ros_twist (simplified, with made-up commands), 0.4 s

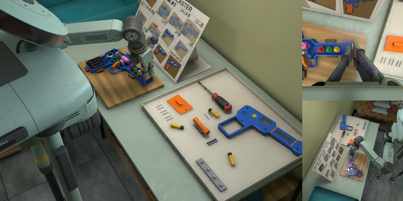R 610 139 73, 25 2 -97, 5 -100 0, 3. Base. Camera -41 -734 1004, 43 56 -71, 78 -62 -3

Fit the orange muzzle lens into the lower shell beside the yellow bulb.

twist: {linear: {x: 0.002, y: 0.000, z: -0.004}, angular: {x: 0.00, y: -0.01, z: 0.00}}
gripper: {position: 0.000}
cmd_vel: {linear: {x: 0.000, y: 0.000}, angular: {z: 0.000}}
